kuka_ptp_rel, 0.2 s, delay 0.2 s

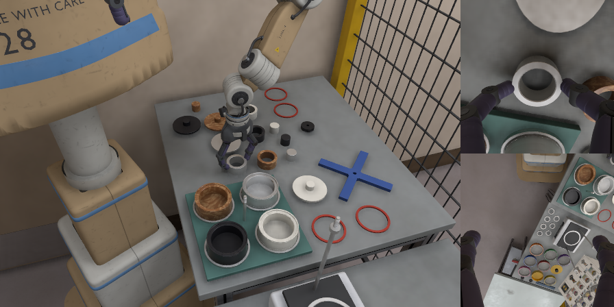R joints 150 -5 -100 83 -84 61 86, 282 -35 586, 0 0 -100, 0 100 0, 126, tips 0 -74 146, 0 74 147. L joints 38 62 -112 115 -26 -45 23, 111 351 31, 0 0 -100, 12 99 0, 51, tips 0 34 146, 0 -34 146. Torso joints 683. Base. Camera 660 -111 740, -57 45 -69, 63 78 -1

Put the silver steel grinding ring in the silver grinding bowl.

L: PTP_REL {A1 1.29, A2 1.31, A3 -0.06, A4 2.53, A5 -1.92, A6 -0.74, A7 1.36}
L: GRIP(36.1)
